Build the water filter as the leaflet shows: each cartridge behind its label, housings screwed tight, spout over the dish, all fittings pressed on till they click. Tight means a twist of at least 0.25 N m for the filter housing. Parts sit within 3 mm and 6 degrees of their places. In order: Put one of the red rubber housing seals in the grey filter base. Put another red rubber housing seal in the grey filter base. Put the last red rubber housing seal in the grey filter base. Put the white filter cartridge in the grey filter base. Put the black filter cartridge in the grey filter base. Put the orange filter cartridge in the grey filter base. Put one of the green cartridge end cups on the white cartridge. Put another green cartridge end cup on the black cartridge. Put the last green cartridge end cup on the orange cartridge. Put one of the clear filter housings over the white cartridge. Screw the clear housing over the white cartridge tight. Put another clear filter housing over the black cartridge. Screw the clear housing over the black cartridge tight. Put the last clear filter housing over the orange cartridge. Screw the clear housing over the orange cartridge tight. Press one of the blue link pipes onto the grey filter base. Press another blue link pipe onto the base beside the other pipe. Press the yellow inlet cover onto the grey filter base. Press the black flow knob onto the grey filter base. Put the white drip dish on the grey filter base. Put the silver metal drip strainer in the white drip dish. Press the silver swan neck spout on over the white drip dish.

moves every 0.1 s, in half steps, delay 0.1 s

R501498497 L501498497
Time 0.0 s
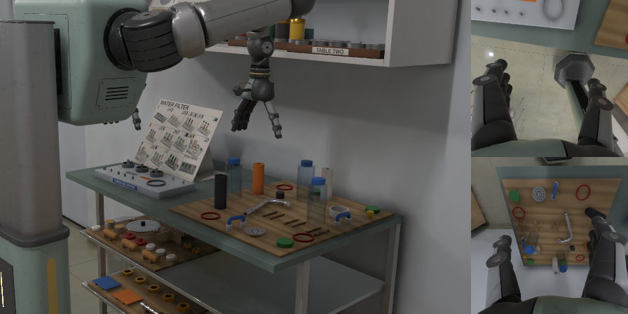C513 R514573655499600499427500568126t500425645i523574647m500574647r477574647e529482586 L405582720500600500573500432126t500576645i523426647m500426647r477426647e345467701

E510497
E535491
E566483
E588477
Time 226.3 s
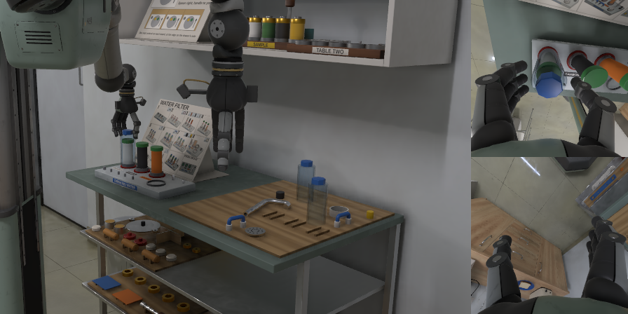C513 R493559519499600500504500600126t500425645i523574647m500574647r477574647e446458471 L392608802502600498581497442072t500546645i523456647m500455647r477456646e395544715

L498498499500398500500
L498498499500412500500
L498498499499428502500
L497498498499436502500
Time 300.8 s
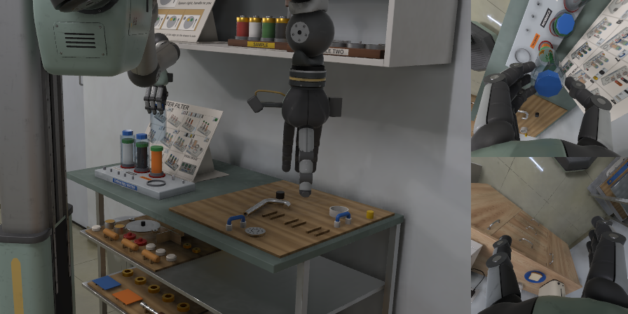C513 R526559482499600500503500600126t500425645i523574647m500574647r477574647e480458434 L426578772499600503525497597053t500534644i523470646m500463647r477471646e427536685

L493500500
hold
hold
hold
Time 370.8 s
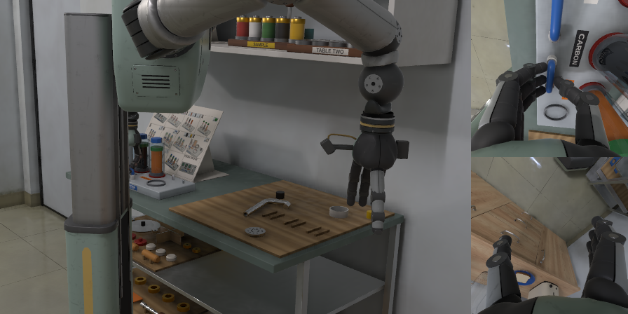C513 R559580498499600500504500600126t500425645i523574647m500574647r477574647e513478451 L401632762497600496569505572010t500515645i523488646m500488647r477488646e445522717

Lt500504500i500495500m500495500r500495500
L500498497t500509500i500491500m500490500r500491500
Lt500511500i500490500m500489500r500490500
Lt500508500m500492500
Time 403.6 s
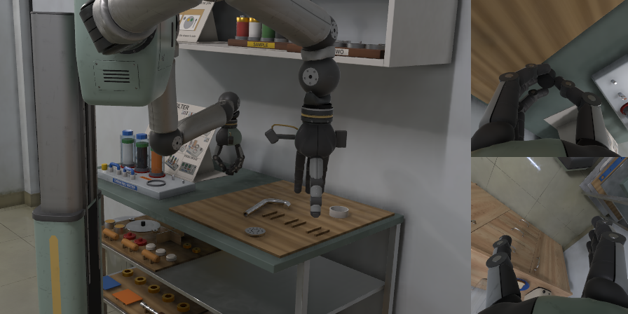C513 R536579512499600500504500600126t500425645i523574647m500574647r477574647e489478466 L493625740502600498400502498023t500516643i523492643m500475648r477493643e446585668

B508453501
B506466501
B503482501
hold
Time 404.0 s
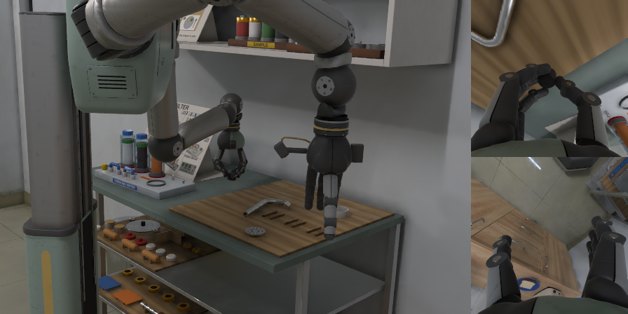C513 R538580492498600501504499600126t500425645i523574647m500574647r477574647e492478446 L496623720502600499400502498023t500517644i523493643m500476648r477493643e448585648

Lt500484494r500501500
hold
hold
hold
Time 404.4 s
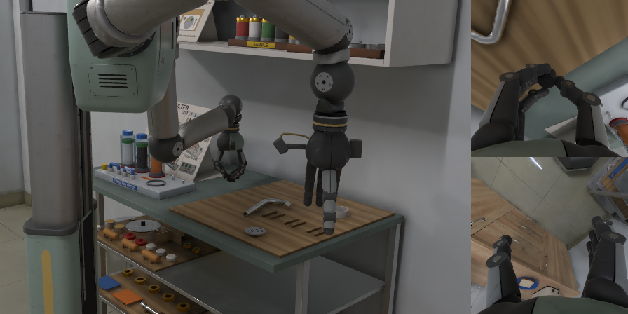C513 R538579495499600500503500600126t500425645i523574647m500574647r477574647e492478446 L495625722502600498400502498023t500517644i523493643m500476648r477494643e448585647

hold
Lt500485494i500499500
hold
Lt500486495i500499501r500499501
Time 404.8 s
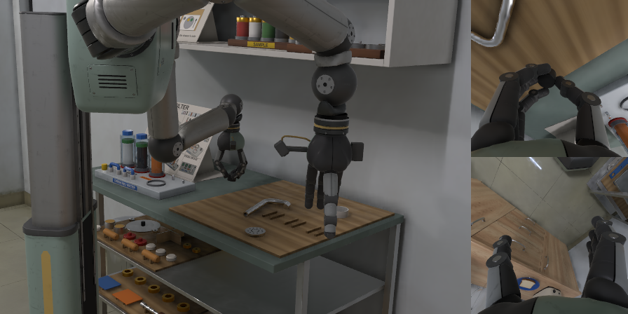C513 R538580493499600500503500600126t500425645i523574647m500574647r477574647e492478445 L495624721502600498400502498023t500517644i523493643m500476648r477494643e448585647

Lm500525491
L484498508500496500500r500499500
L458500524500488497500t500486495
L428502542498480496500t500487495m500522492
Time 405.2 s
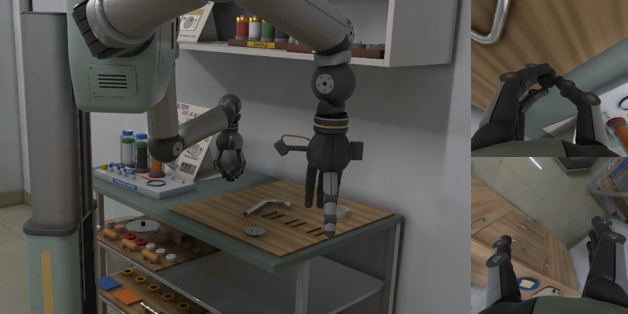C513 R538580493499600500503500600126t500425645i523574647m500574647r477574647e492478445 L494624722502600498400502497024t500517645i523492644m500476648r477493644e448585647

L403504555498474496500t500488495i500499500r500499500
L390506566499470494500m500524491
L387510567502470494500
L393514566504472495500
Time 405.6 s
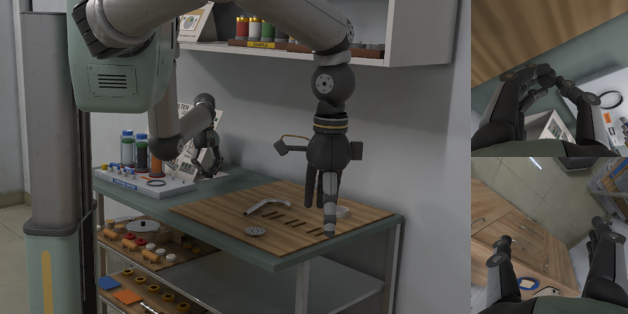C513 R538580493499600500503500600126t500425645i523574647m500574647r477574647e492478445 L472626735507600498403506475024t500517645i523492644m500476648r477492643e448584650

L408516559505474496500
L427516546507478497500t500486495i500501500r500501500
L447518533506486499500i500502500
L467516518504492501500
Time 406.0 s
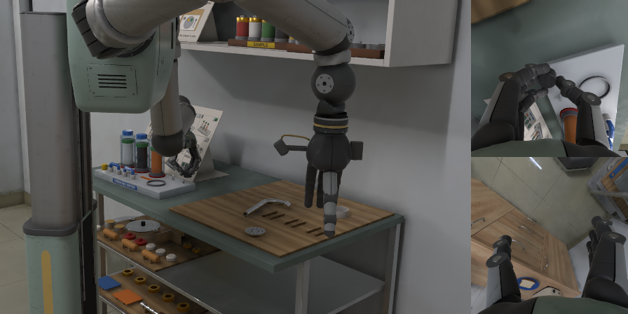C513 R538580493499600500503500600126t500425645i523574647m500574647r477574647e492478445 L454630747510599502409511459024t500518645i523492644m500476648r477492643e449582656

L485508507t500485494i500502499m500524491
hold
L498498499t500486495i500500499
hold
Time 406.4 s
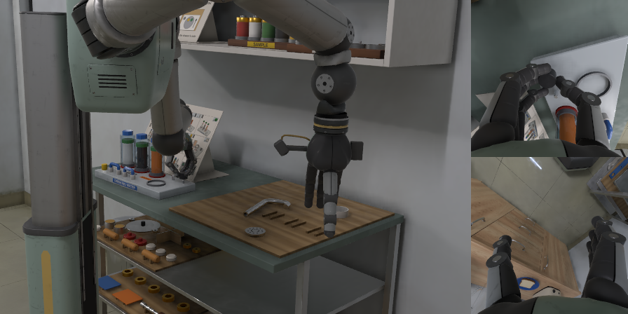C513 R538580493499600500503500600126t500425645i523574647m500574647r477574647e492478445 L451631748510599504410511457024t500518645i523493643m500476648r477493643e449582657

Lt500487495i500499501
hold
hold
hold
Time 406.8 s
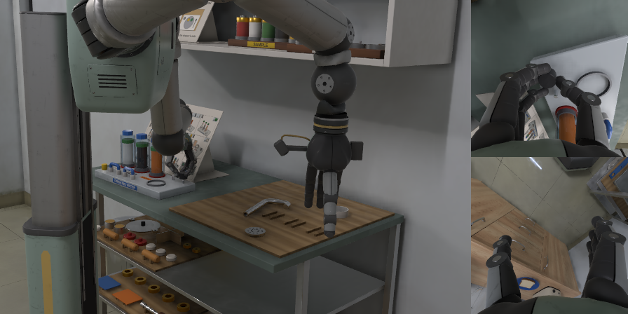C513 R538580493499600500503500600126t500425645i523574647m500574647r477574647e492478445 L451631748510599504410511457024t500518645i523492644m500476647r477493643e449582657

hold
hold
L498498499r500499500
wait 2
L498500499t500487496
L498504499502500501500
L500506497
L500506497t500487495m500522492
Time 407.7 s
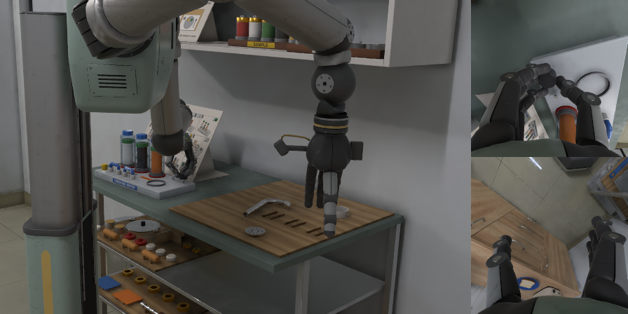C513 R538580493499600500503500600126t500425645i523574647m500574647r477574647e492478445 L451632748509599505410510457024t500518645i523492644m500477647r477492643e449582657

L500506500
L497508500t500488496i500499500m500521493
L497508500r500499501
L498508499t500489496
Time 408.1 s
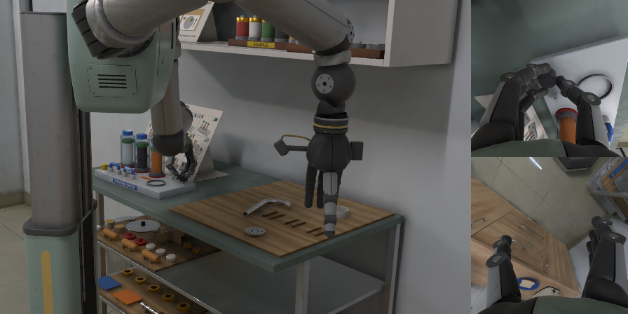C513 R538580493499600500503500600126t500425645i523574647m500574647r477574647e492478445 L452633748509599505410510457024t500518645i523492644m500477647r477492643e450582656

L498508499
L498508499m500520493
L498508499
L498508499
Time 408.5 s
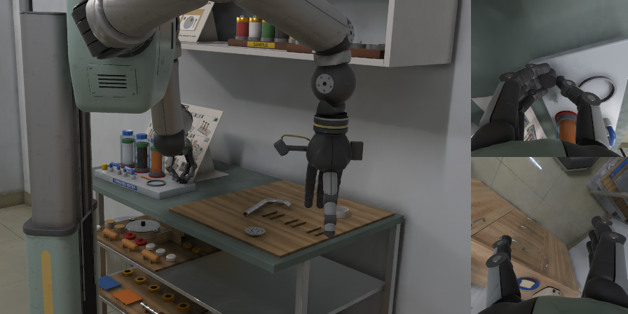C513 R538580493499600500503500600126t500425645i523574647m500574647r477574647e492478445 L452636748509599505410510457024t500519646i523492644m500477647r477491644e450582656

L498508499
hold
hold
L498510499
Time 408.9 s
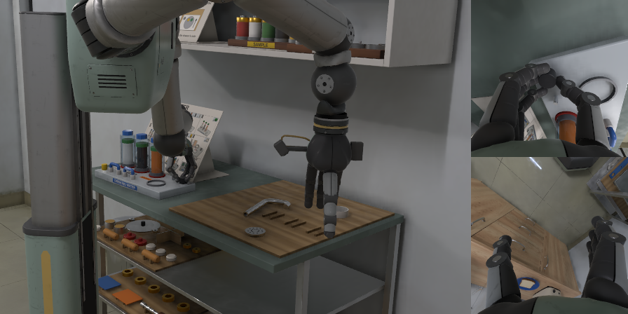C513 R538580493499600500503500600126t500425645i523574647m500574647r477574647e492478445 L451636748509599505410511457024t500518645i523491644m500477647r477491644e450582656

L498512499
L498512499
L498512499t500488496m500522493r500501500
hold
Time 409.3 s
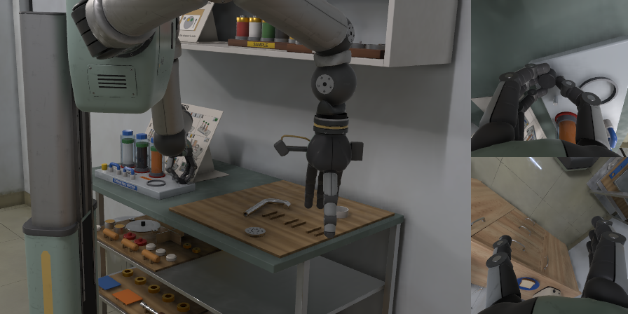C513 R538580493499600500503500600126t500425645i523574647m500574647r477574647e492478445 L451636748509599505410511457024t500518645i523491644m500476647r477491644e451582656

Lt500487495i500501499m500523492r500502499
Lr500501499
hold
Lt500491497i500501500m500518495
L498506499t500497499i500500501m500506498
L498502499t500501500i500499500m500500501
Li500499500m500499500r500499501
Lt500501500i500498500r500498501
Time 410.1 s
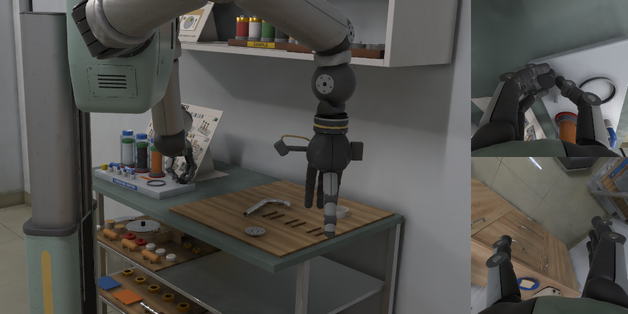C513 R538580493499600500503500600126t500425645i523574647m500574647r477574647e492478445 L451636748509599505410510457026t500519645i523491644m500474648r477493643e450582656

Lt500501500m500500499r500497500
Lt500503500i500496500m500498499r500496500
Lt500508500i500490501m500494499r500489501
Lt500510500i500485502m500491499r500484502
